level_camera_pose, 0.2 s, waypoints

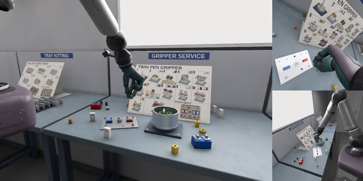R -28 168 618, -12 99 -13, 68 17 71, 0, tips 15 42 124, 23 50 125, 7 50 125, -10 40 64, -21 39 58. Base. Camera 311, 0 23 97, 100 -1 0
R493542404488599487568517571000t500500500i500500500m500500500r500500500l500500500 B500500500

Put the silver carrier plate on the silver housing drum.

R493542404488599488569517571000t500502499i499499499m500499499r500500498l500500498
